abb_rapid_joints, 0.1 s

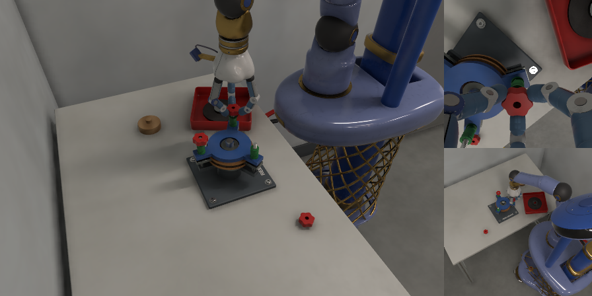R joints -28 10 -7 110 1 60 -173, 424 148 152, 0 0 -100, -97 -24 0, 26, tips 0 -21 146, 17 10 145, -19 11 145. Torso joints 498. Camera 673 758 647, -25 -68 -69, -94 35 -1
MoveAbsJ [-27.9,10.1,-6.5,110.0,1.5,60.1,-173.0], vmax, fine, tool0;
g_MoveTo 25.9;
Set_thumb [0.0,-21.4,145.6];
Set_index [17.2,9.6,145.4];
Set_middle [-19.0,10.6,145.0];
Set_torso [498.1];

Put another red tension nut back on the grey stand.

MoveAbsJ [-28.2,10.4,-6.9,110.4,1.6,59.3,-168.1], vmax, fine, tool0;
g_MoveTo 11.2;
Set_thumb [0.0,-10.9,141.0];
Set_index [3.5,2.0,138.4];
Set_middle [-5.8,1.3,137.6];
